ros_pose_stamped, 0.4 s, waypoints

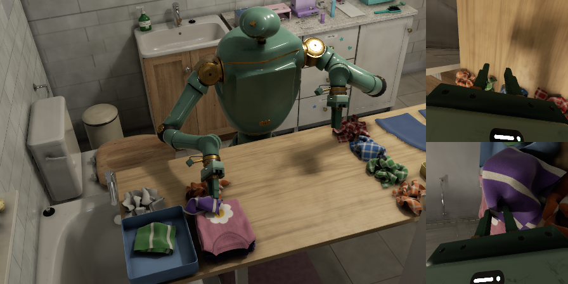R 608 -366 91, 86 -19 -48, -52 -36 -77, 26. L 480 176 189, 47 -21 -86, -86 12 -50, 34. Base. Camera 1736 -584 1243, -77 16 -62, 26 96 -7
right_pose: {position: {x: 0.6078, y: -0.3665, z: 0.0909}, orientation: {x: -0.683, y: 0.523, z: -0.464, w: 0.212}}
right_gripper: {position: 0.0260}
left_pose: {position: {x: 0.4802, y: 0.1759, z: 0.1889}, orientation: {x: -0.618, y: 0.739, z: -0.240, w: 0.120}}
left_gripper: {position: 0.0340}
base: {forward: 0.0000, left: 0.0000, turn_left: 0.000}

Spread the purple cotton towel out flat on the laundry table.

right_pose: {position: {x: 0.6078, y: -0.3665, z: 0.0929}, orientation: {x: -0.685, y: 0.521, z: -0.463, w: 0.211}}
right_gripper: {position: 0.0222}
left_pose: {position: {x: 0.4794, y: 0.1756, z: 0.1889}, orientation: {x: -0.617, y: 0.742, z: -0.237, w: 0.116}}
base: {forward: 0.0003, left: -0.0001, turn_left: 0.000}
